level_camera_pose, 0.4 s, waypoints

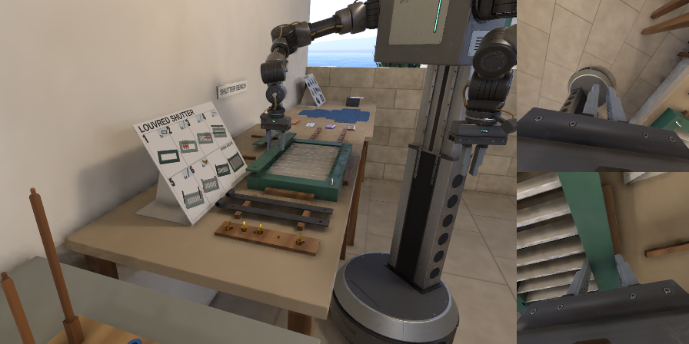R 67 366 1212, 0 100 0, -94 0 35, 44. L 526 287 739, 0 100 0, -99 0 14, 15. Base. Camera 446, 0 37 93, 100 0 0
R517592553500600500406500535044 L632572435500600500401500514015 B500500500

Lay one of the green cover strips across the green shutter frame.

R518592551500600500406500535034 L631572435
